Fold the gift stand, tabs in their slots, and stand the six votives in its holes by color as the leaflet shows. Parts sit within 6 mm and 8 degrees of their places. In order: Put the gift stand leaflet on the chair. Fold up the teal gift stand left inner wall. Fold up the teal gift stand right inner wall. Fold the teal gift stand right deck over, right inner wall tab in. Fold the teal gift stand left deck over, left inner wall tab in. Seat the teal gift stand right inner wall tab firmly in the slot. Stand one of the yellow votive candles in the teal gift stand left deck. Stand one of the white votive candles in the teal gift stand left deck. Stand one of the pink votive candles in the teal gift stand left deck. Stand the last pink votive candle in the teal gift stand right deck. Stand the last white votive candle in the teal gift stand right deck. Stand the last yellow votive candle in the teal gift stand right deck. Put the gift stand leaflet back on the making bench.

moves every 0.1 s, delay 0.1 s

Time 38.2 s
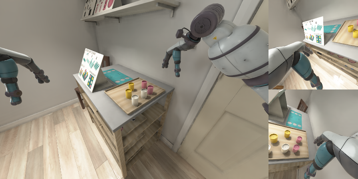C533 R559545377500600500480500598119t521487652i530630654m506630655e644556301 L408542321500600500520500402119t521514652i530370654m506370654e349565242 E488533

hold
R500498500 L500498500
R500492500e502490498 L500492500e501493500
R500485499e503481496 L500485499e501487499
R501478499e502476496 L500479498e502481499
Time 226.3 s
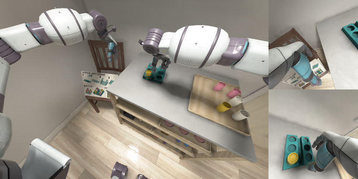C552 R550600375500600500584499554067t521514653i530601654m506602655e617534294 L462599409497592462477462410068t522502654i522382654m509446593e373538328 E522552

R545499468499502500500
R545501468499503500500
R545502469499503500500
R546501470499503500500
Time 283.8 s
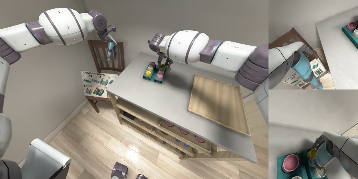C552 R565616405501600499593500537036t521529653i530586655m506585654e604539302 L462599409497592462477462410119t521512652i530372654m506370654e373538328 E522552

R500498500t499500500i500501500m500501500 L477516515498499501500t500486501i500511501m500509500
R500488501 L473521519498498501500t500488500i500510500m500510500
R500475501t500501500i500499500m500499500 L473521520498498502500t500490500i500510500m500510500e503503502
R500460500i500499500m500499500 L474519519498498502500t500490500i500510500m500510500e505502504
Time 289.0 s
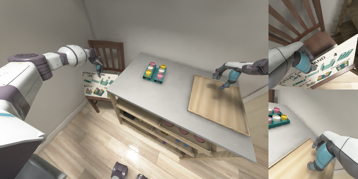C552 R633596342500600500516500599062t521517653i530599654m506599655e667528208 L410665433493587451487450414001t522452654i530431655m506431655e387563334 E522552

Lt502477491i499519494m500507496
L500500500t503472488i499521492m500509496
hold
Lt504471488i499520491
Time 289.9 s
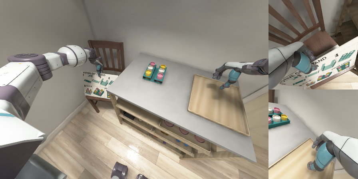C552 R633596342500600500516500599062t521517653i530599654m506599655e667528208 L410665432492587451487450414000t524452653i535435655m506434654e387563334 E522552

hold
hold
hold
L497478499e490486498
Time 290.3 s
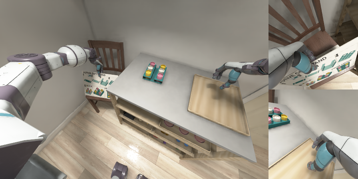C552 R633596342500600500516500599062t521517653i530599654m506599655e667528208 L410665432492587451487450414000t524452653i535435655m506434654e387563334 E522552

L494456499t501470487i493520490e481475495
L493442498500501500500
L496442495499503500500
L498442496499504500500
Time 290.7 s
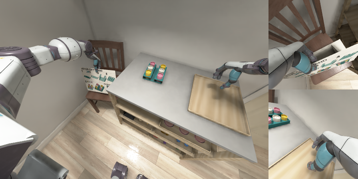C552 R633595342500600500516500599062t521517653i530599654m506599655e667528208 L407643431491587452485451414000t523453654i536437654m505432654e378552330 E522552

L499445497499503500500
L499445497499503500500e490479495
L498444495499503500500e490478495
L498444492498503499500e491480495
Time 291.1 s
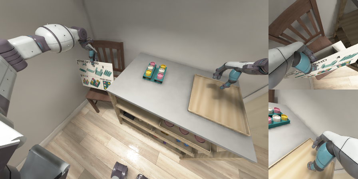C552 R633595342500600500516500599062t521517653i530599654m506599655e667528207 L407623430489587452482451415000t523453654i536438654m505432654e373546327 E522552

L498445491498503499500t503470487i492519491m501510495e492482495
L500445492499504500500
L501446492499504500500
L502446492499504500500
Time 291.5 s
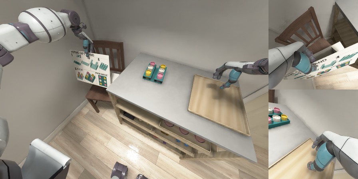C552 R633595342500600500516500599062t521517653i530599654m506599655e667528208 L406599426487587453477451416000t522452653i533436654m506432654e368538324 E522552

L503445493499504500500t505470487i496519491m501509496
L503446494498504500500e503485502
L504448495499504500500e504482504
L504448494499504500500i493520490
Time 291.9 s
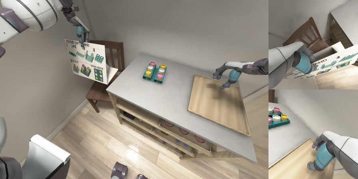C552 R633595342500600500516500599062t521517653i530599654m506599655e667528208 L407576423484587453472451417000t523453653i536438654m506432654e367532323 E522552

L502449493499504500500
L502455494499504500500
L502468495499503501500t507469487i498518492
L502483497
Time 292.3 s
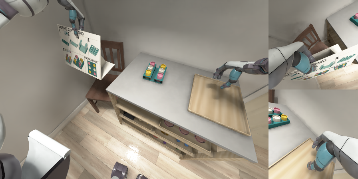C552 R633595342500600500516500599062t521517653i530599654m506599655e667527208 L408556420482587454467451419000t520452653i529436654m506433654e368525324 E522552

Li501516493
Li504514494
L500500500499500500500
L503499498i501517492
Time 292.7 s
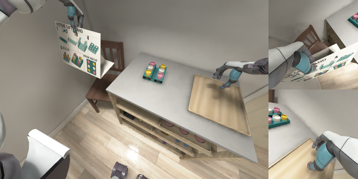C552 R633595342500600500516500599062t521517653i530599654m506599655e667527207 L408554420481587454467450420000t521451653i529434655m506433654e369524324 E522552

L518498486i499519491m500508496
L534497474e493499494
L543496468i503517493e493499493
L546496468e496499496
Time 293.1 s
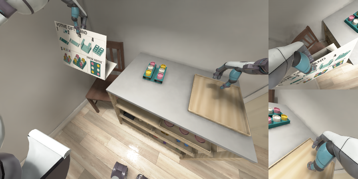C552 R633595342500600500516500599062t521517653i530599654m506599655e667528208 L420553411481587454467450420000t520451653i525434654m506433653e367525322 E522552

R500501499 L546498469e499500499
L546498470i501519492e502499502
L546499470
L546498470499499499500
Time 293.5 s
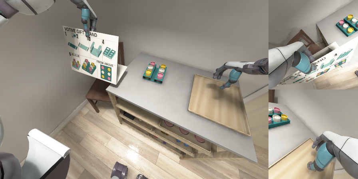C552 R633595342500600500516500599062t521517653i530599654m506599655e667527207 L437553399481587454467450420000t522451653i529434655m506433654e366524322 E522552

L545498471
L543499472
L544501472e513496511
L546502473e513495511
